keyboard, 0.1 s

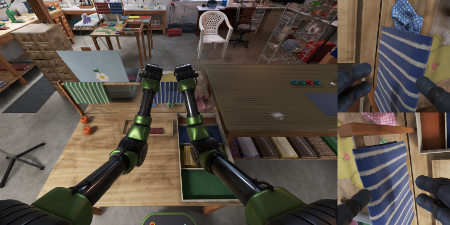R 79 502 688, 2 90 43, -6 43 -90, 50, tips 0 -34 145, 12 33 146, -12 33 147. L -79 501 688, -2 90 43, -5 -43 90, 50, tips 0 34 146, 12 -33 146, -12 -33 147. Base. Head 0 48. Camera 881, 0 74 67, 100 0 0

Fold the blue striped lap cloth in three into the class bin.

R> a1 r3 w18 L> r3 w17 i1
